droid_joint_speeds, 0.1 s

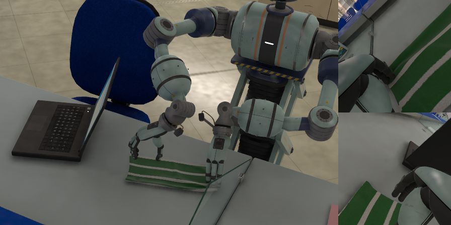R joints 103 20 -124 75 78 -86 127, 651 -225 62, 1 0 -100, 32 -95 0, 59, tips 15 9 124, 21 83 125, 4 83 125, -13 84 122. L joints 70 12 -83 92 32 -96 82, 574 -8 14, -1 11 -99, -99 -15 -1, 86, tips 15 4 124, 21 -98 125, 4 -96 125, -12 -96 122. Torso joints 271. Camera 1994 401 1226, -77 -32 -55, -42 90 6

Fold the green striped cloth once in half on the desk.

[0.00, 0.00, 0.00, 0.00, 0.00, 0.00, 0.00, 0.39, 0.000, 0.000, 0.000, 0.000, 0.000, 0.000, 0.000, 0.000, 0.000, 0.000, 0.000, 0.000, 0.01, -0.01, -0.01, -0.04, 0.00, -0.01, -0.02, 0.00, 0.001, 0.022, -0.004, 0.000, -0.019, -0.008, 0.001, -0.026, -0.001, 0.000, -0.015, 0.000, 0.000]
